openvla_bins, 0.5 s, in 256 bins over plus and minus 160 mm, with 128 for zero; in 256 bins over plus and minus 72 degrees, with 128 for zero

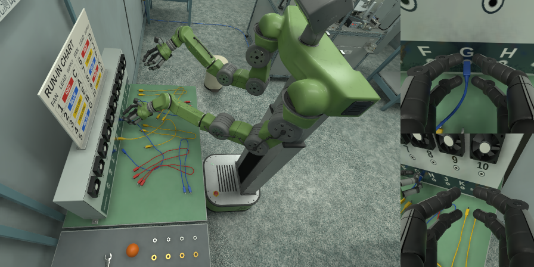R -288 -383 1097, -81 54 20, -40 -78 47, 15, tips 18 -16 146, 18 16 146, -18 16 146, -18 -16 146. L -392 -88 1065, -91 29 31, -7 -83 56, 12, tips 18 14 146, 18 -14 146, -18 -14 146, -18 14 146. Base. Camera 941, 11 -56 -82

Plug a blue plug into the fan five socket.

128 128 128 128 128 128 32 128 128 128 128 128 128 128 128 128 128 128 128 150 124 118 128 128 128 30 128 128 128 128 128 128 128 130 128 128 127 128 128 128 128
